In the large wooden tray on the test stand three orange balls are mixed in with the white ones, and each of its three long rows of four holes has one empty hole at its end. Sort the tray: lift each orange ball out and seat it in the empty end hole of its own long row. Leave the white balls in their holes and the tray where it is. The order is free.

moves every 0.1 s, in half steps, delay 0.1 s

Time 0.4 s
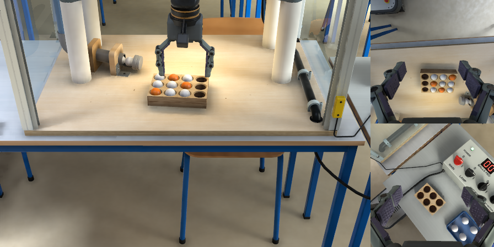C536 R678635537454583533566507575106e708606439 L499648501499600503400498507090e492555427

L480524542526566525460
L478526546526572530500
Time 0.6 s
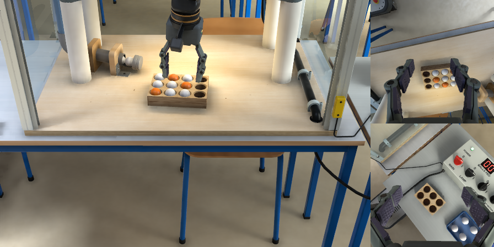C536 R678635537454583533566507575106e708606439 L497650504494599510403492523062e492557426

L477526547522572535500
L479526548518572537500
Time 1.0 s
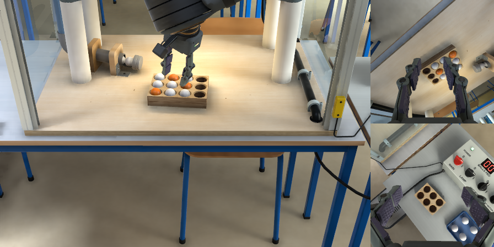C536 R678635537454583533566507575106e708606439 L493654512484595527424471558044e496570421

L478526546505568545500
L480526547502568547500
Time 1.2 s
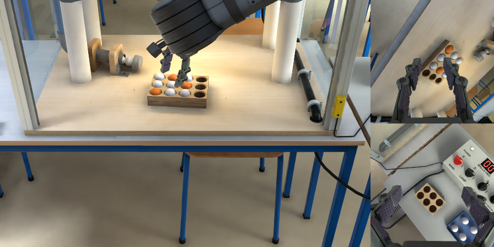C536 R678635537454583533566507574106e708606439 L491657516478592533441461571044e500578420

L478526546498568549500
L480524547495568550500
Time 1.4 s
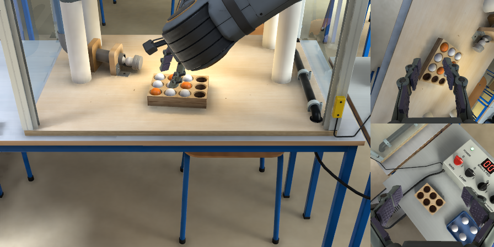C536 R678635537454583533566507574106e708606439 L489659521473589537462455580044e504585420

L479524544490566549500
L481524545488564550500
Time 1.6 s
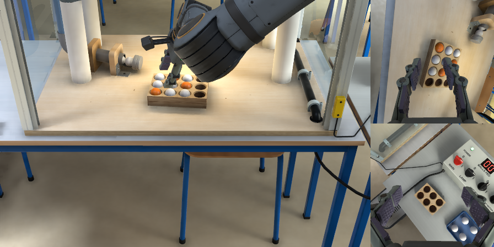C536 R678635537454583533566507574106e708606439 L487661525469586541485453587044e509591422

L480524542485564550500
L482524544483564549500
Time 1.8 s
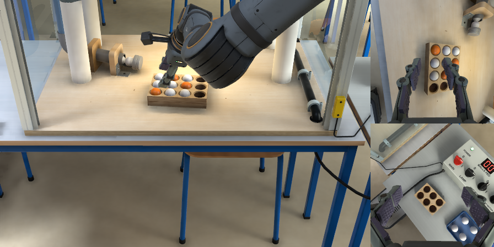C536 R678635537454583533566507574106e708606439 L485664528465583544508456589044e513595424

L482522541480564550500
L482522541479564548500
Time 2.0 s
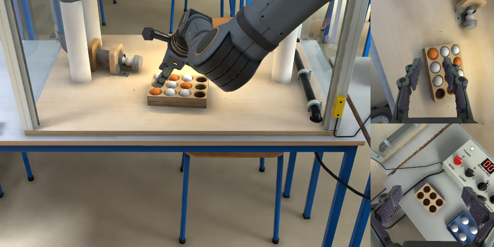C536 R678635537454583533566507574106e708606439 L483666532462580546530463588044e517598427

L483522539479562548500
L484520537478558546500
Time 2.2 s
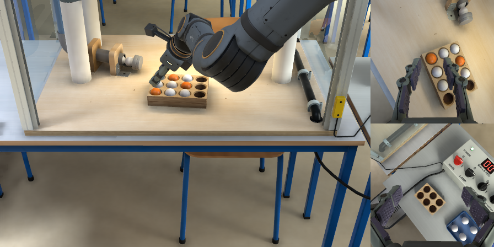C536 R678635537454583533566507574106e709606439 L481668536460578548551475583044e520601430

L487518533482550541500
L491512523486538531500
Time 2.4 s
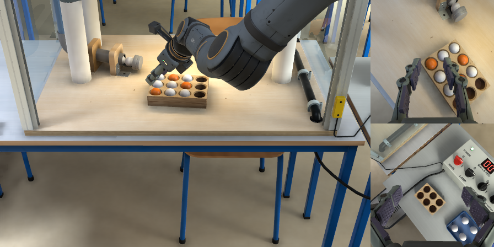C536 R678635537454583533566507574106e709606439 L480670539458576550566488574044e522602434

L495508514491524520500
L497502505496512509500
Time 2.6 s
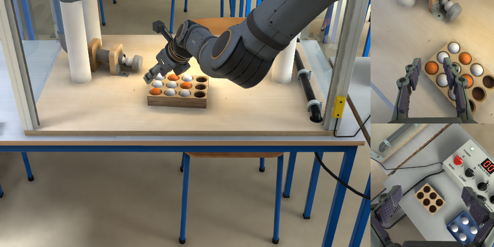C536 R678636537454583533566507574106e709606439 L479671541457574552575497566044e524603437

L499498502
L501496498500502500500
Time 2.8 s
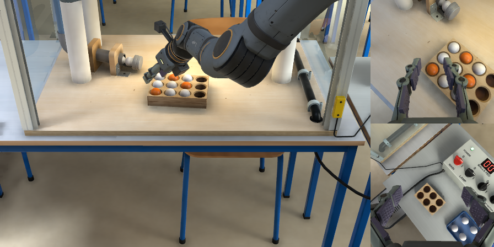C536 R678635537454583533566507575106e709606439 L479672542457573552577500564044e525603438

L501496498
hold
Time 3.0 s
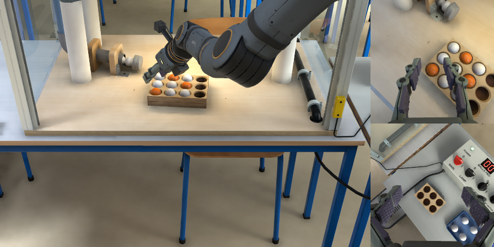C536 R678635537454583533566507575106e709606439 L479672542457573552577500564044e525603438

hold
L498510499
L498530499
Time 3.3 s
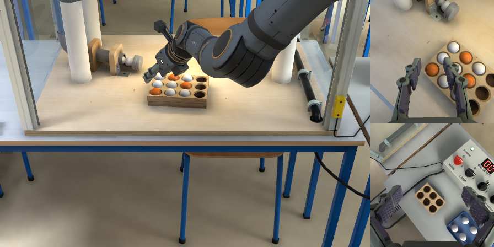C536 R678635537454583533566507575106e709606439 L479672542457574552577500563044e525603438

L498544499
L501546498
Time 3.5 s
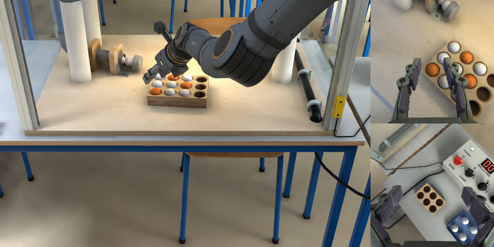C536 R678635537454583533566507575106e709606439 L478673542457574552577500564044e525603439

L501536498
L502526497
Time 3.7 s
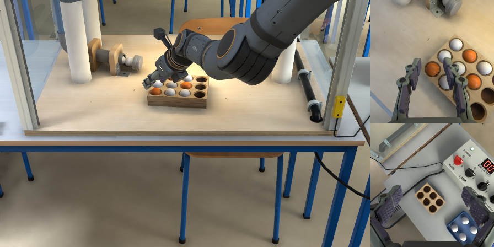C536 R678635537454583533566507574106e709606439 L478678542457574552577500564044e527604441

L501514498
hold
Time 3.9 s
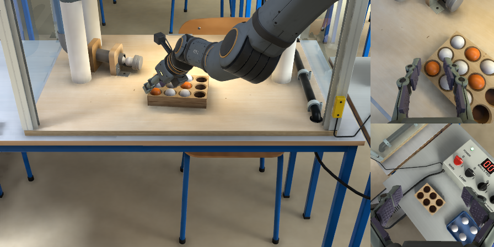C536 R678636537454583533566507575106e709606439 L478681542457574552577500564044e528604443

L501500498
L501498498500500500480
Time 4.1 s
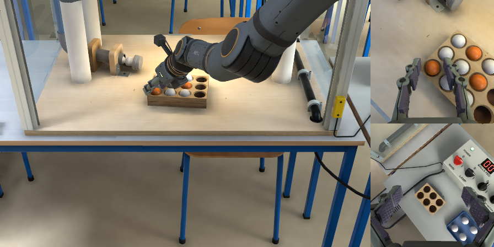C536 R678635537454583533566507575106e709606439 L478682542457574552577500564044e529604443

hold
hold
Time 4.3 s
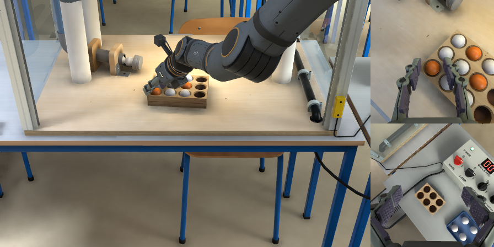C536 R678635537454583533566507575106e709606439 L478682542457574552577500564044e529604443

hold
hold
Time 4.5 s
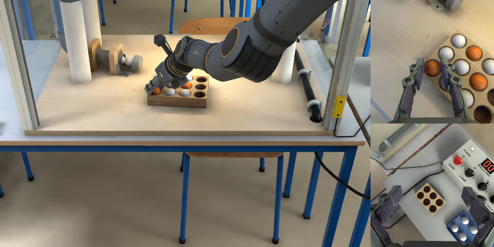C536 R678635537454583533566507575106e709606439 L478682542457574552577500563028e529604443

L501498498500500500493
hold
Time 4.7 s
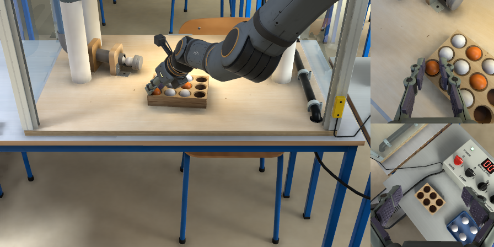C536 R678635537454583533566507575106e709606439 L478682542457574552577500564028e529604443

L501490498
L501478498
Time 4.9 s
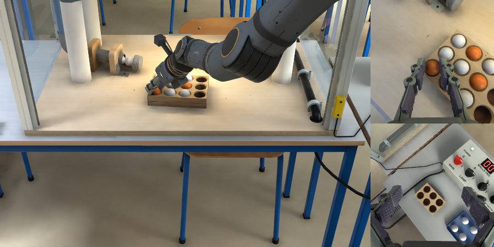C536 R678635537454583533566507575106e709606439 L478682542457574552577500564027e529604443

L511458498
L526438494
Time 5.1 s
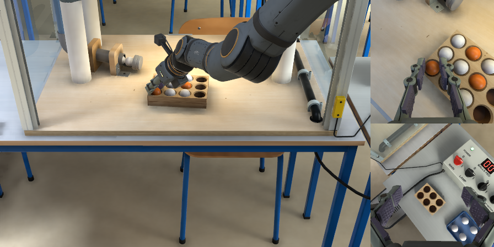C536 R678636537454583533566507575106e709606439 L478681542457574552577500564027e528604443

L559438492498500499500
L593456489
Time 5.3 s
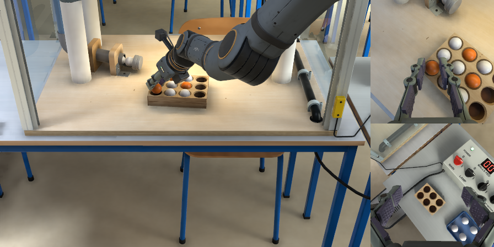C536 R678636537454583533566507575106e709606439 L480676542457574552577500564027e527604440

L618480487497500498500
L630496488497500498500
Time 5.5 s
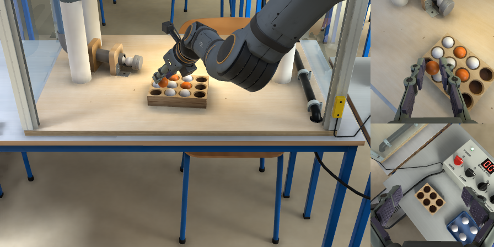C536 R678635537454583533566507575106e709606439 L486672541457574552577500564027e527605435

L617506488495500497500
L594512490
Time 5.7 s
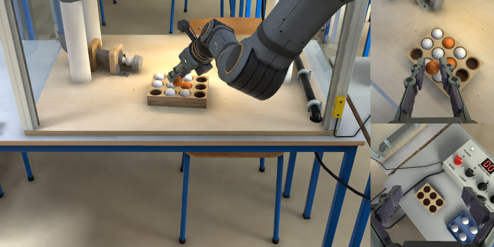C536 R678635537454583533566507575106e708606439 L497671540458575551577500563027e531608433

L562514492
hold
